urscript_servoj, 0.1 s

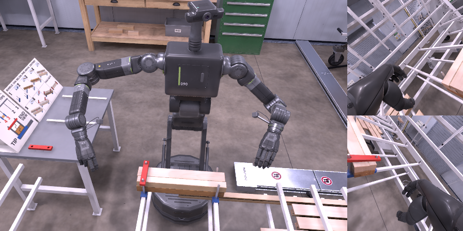R joints 27 79 -39 91 99 -46 -32, 436 -455 255, 0 0 -100, 86 51 1, 47, tips 15 16 124, 24 78 126, 6 78 125, -10 41 66, -21 39 59. L joints 1 48 12 123 63 -63 -7, 432 312 350, 31 -14 -94, -84 42 -34, 60, tips 15 -9 124, 21 -84 125, 4 -84 125, -12 -85 122, -27 -87 109. Torso joints 390. Base. Camera 1195 -44 1261, -75 -3 -66, -6 100 2
servoj([0.4655, 1.3797, -0.6724, 1.5861, 1.7319, -0.7944, -0.5655]) # right
rq_move(131) # right
set_thumb([0.015, 0.016, 0.124]) # right
set_index([0.024, 0.078, 0.126]) # right
set_middle([0.006, 0.078, 0.125]) # right
set_ring([-0.010, 0.041, 0.066]) # right
set_little([-0.021, 0.039, 0.059]) # right
servoj([0.0100, 0.8429, 0.2066, 2.1451, 1.0933, -1.1007, -0.1152]) # left
rq_move(97) # left
set_thumb([0.015, -0.009, 0.124]) # left
set_index([0.021, -0.084, 0.125]) # left
set_middle([0.004, -0.084, 0.125]) # left
set_ring([-0.012, -0.085, 0.122]) # left
set_little([-0.027, -0.087, 0.109]) # left
set_torso([0.390])
set_base([0.000, 0.000, 0.0000])

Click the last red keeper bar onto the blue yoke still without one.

servoj([0.4652, 1.3784, -0.6720, 1.5823, 1.7350, -0.7951, -0.5700]) # right
rq_move(130) # right
set_thumb([0.015, 0.017, 0.124]) # right
set_index([0.024, 0.078, 0.125]) # right
set_ring([-0.010, 0.041, 0.065]) # right
set_little([-0.021, 0.039, 0.060]) # right
servoj([0.0128, 0.8427, 0.2034, 2.1459, 1.0906, -1.1018, -0.1126]) # left
set_base([0.001, -0.002, -0.0046])
